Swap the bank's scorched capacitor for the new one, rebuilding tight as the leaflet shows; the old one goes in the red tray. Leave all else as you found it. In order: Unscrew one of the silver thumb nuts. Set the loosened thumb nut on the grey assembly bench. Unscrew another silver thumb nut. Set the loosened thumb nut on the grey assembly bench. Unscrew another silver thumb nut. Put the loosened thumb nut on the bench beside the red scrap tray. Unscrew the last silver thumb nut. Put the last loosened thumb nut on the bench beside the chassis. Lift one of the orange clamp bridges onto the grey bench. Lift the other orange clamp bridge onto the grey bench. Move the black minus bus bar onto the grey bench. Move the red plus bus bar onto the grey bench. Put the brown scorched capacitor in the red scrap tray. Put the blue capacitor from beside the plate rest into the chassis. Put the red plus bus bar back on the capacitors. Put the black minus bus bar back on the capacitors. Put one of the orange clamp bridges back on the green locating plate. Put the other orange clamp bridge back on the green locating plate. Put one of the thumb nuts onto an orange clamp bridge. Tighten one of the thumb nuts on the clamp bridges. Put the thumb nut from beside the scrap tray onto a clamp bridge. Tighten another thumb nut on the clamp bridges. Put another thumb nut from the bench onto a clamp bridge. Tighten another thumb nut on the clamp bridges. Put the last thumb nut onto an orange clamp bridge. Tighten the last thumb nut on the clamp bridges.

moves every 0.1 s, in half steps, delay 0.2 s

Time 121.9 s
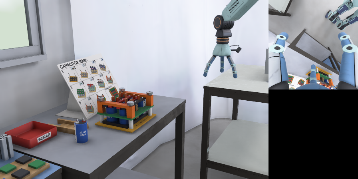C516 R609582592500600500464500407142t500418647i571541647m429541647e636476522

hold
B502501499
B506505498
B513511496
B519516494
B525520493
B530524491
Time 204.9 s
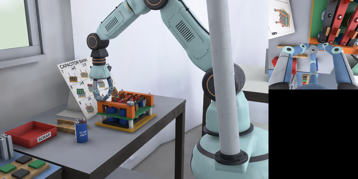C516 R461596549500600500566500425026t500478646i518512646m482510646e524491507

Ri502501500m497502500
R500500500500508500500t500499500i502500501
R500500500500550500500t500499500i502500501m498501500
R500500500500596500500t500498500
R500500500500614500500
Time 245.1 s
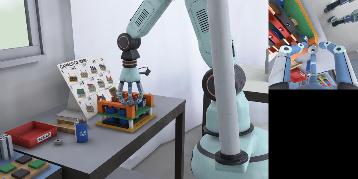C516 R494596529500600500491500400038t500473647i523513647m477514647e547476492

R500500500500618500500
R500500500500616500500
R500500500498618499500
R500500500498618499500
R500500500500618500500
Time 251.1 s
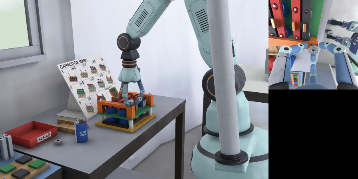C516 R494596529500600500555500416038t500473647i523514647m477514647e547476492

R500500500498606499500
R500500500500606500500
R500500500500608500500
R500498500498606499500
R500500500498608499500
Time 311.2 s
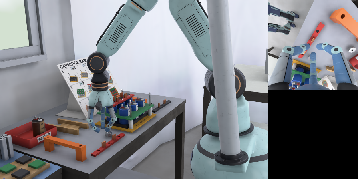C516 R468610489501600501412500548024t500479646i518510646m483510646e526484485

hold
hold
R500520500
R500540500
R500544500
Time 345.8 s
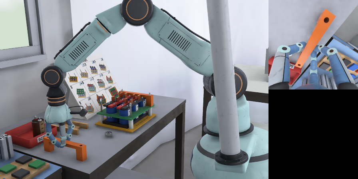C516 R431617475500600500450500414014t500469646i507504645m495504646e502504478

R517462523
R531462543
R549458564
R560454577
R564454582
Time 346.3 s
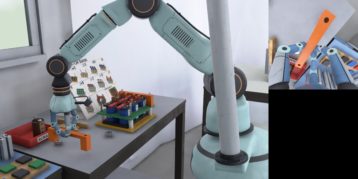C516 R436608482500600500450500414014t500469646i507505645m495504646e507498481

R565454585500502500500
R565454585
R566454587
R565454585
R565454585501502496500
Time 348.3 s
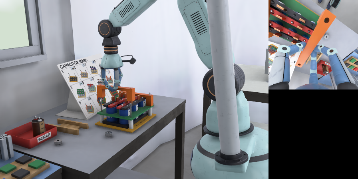C516 R476583536502600502448503415014t500469646i507505645m495505646e540479495

hold
hold
hold
R502504501501500503500
R504510501502500505500
R504516501
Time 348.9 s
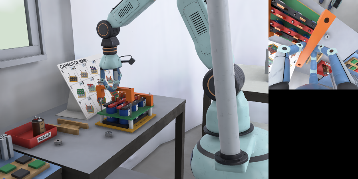C516 R475583536502600504448504415014t500469646i507505645m495505646e539479495

R502520501
R500520500
R500518500
R500514500
R500510500
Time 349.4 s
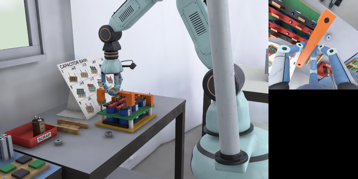C516 R476588536500600505448504415014t500469646i507505645m495505646e539479495

R500504500
hold
hold
R500510500
R498520499
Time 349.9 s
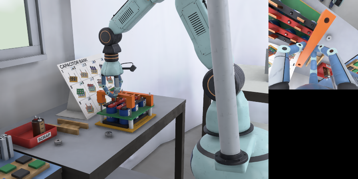C516 R476590536500600505448504415014t500469646i507505645m495505646e538480496

R498526499
R500528500
R500524500
R501518498
R501512498
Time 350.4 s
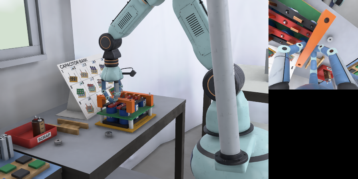C516 R475596536500600505448504415014t500469646i507505645m495505646e535482497

R500508500
hold
hold
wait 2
R502500501
R501504503
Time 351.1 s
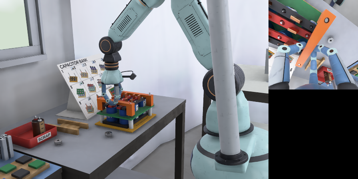C516 R475599536500600505448504415014t500469646i507505645m495505646e534483498

R499508502
R500510500
R501512498
R500510500
R500508500t500509497i492495495m507493495
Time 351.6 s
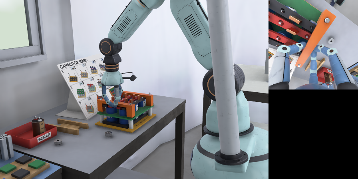C516 R475601536500600505448504415014t500469646i507505645m495505646e533483499

Rt500503499i497498498m502498498
Rt500499500i501501500m499501500
Rt500497500i503502500m497502500
Rt500495500i505503500m496502500
Rt500483500i522512501m473514500
Rt500486500i523512502m472514500
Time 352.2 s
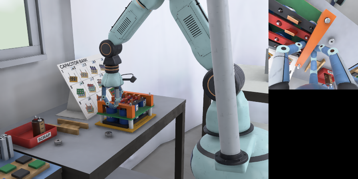C516 R475602536500600505448504415019t500467646i509506645m493506646e532484499

Rt500494500i519510501m479511500
Rt500504500
Rt500508500
hold
hold
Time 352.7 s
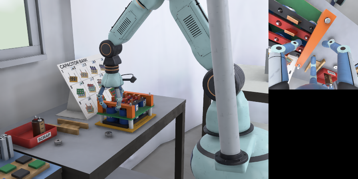C516 R475602536500600505448504415063t500456647i532518646m467519646e532484499

hold
Rt500501500
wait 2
R500484500
R499468497t500505500i496498500m505497500
R498458489498504499500m508495500
R494458476497510501500t500505500m504497500
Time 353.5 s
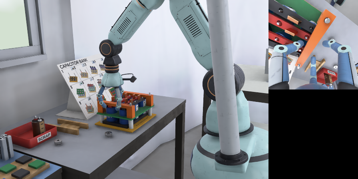C516 R475601536500600505448504415060t500462647i533519646m467520646e533483499

R487482453497522501500t500505500i496498500m504497500
R481512434497536501500t500505500i496498500m503498500
R479548427497546501500
R482572432496552501500t500502499i497498499m503498499
R487584453496550501500t500506498i493495498m508496497
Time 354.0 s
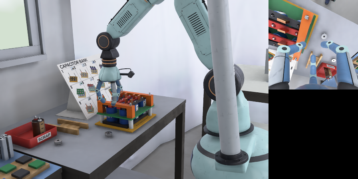C516 R473595526500600503434502425045t500470647i527516646m474515646e536481494

R494584476496542501500t500500501i499499500m500500501
R498566493497526501500t500499501m498501501
R501544498499512502500t500497501
R502522501i502501501
hold
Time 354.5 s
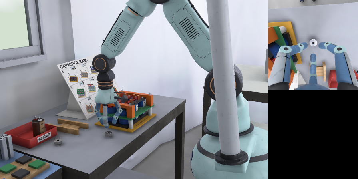C516 R470615515501600501410501457038t500472647i523513646m477513646e524488496

R500500500
hold
R500502500
R500514500
R500528500
R500534500
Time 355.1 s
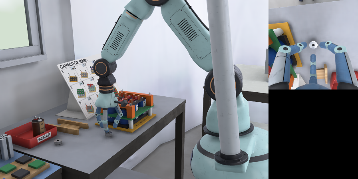C516 R470618515500600501409500458041t500471647i525514647m475514646e522489496

R500532500
R500518500
hold
hold
Rt500505500i496498500m504498500
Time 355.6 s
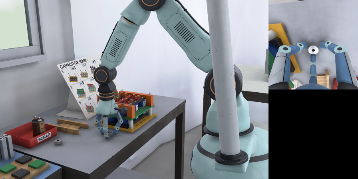C516 R470626515500600500409500458041t500471647i525514647m475514646e518493498

hold
Rt500505500i496498500m504498500
Rt500505500i496498500m504498500
Rt500505500i496498500m504498500
Rt500505500i496498500m504498500
Rt500499500i496497500m504498500
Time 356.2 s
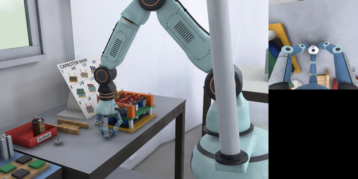C516 R470626515500600501409500458031t500477647i521512647m479512646e518493498

Rt500504498i495497498m505497498
Rt500512494i485491492m514491492
Rt500521490i476487485m523487485
Rt500522489i474485483m525486483
hold
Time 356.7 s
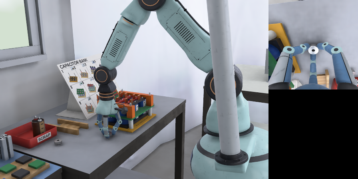C516 R470626515500600501409500458024t500480646i518510646m483509646e518493498

hold
R500482500500498500500
R500460500500492500500i476484484
R502440501500466500500
R505424504500436500500
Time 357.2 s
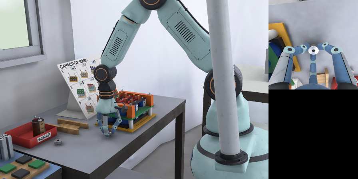C516 R470623515500600501410500457022t500481646i517511646m483509646e519492498

R516420510498412499500
R526424516498398499500
R539430522500390500500
R549440528502390501500
R558450533503390499500
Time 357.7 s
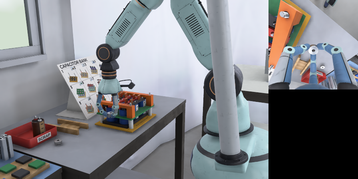C516 R475603518499600500463499407022t500481646i518510646m484510645e532482494

R562458535501396498500
R558464533501414498500
R549474528501436498500
R533492520501462498500
R519508511501484498500
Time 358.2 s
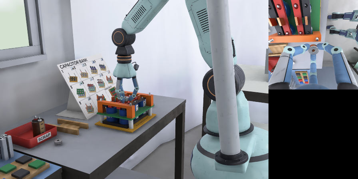C516 R490590527499600500551500414022t500481646i518510646m484510645e547475491

R509510505
hold
hold
hold
R501506498500492500500
R499514496500484500500
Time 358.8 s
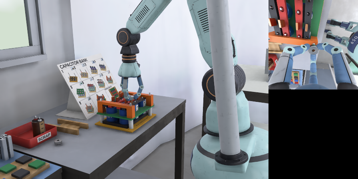C516 R494591530500600500562500421022t500481646i518510646m484510645e549475490

R499518497500488500500
R500516500i475485483m523486485
R500514500
R500512500
R500508500
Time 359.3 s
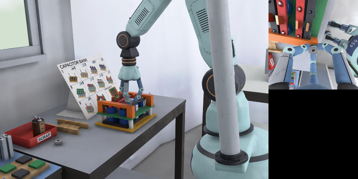C516 R494595529500600500568500426022t500481646i518510646m484510645e548475492

hold
hold
R500502500500550500500
R500502500500600500500
R500502500500616500500
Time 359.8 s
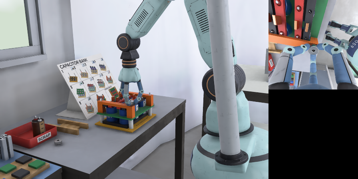C516 R494596529500600500563500423022t500481646i517510646m483509646e547476492

R500502500500616500500
R500502500500618500500
R500502500498620499500
R500502500498620499500
R500502500500618500500
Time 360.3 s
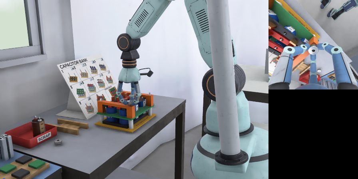C516 R494596529500600501460500408022t500481646i517510646m483509646e547476492

R500502500500616500500
R498502499500616500500
R498502499500616500500
R498502499500620500500
R498502499498618499500
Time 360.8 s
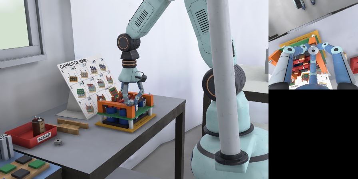C516 R494596529500600500400501497022t500481646i517510646m483509646e547476492

R497502501500616500500i476484484
R499502502500618500500
R499502502499620502500
R497502501500618500500
R497502501500618500500
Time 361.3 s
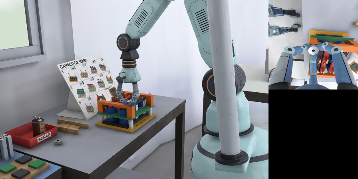C516 R494596529501600500454501589022t500481646i517510646m483509646e546476492

R497502501500616500500
R499502502500618500500
R499502502500620500500
R499502502502620501500
R499502502501618498500
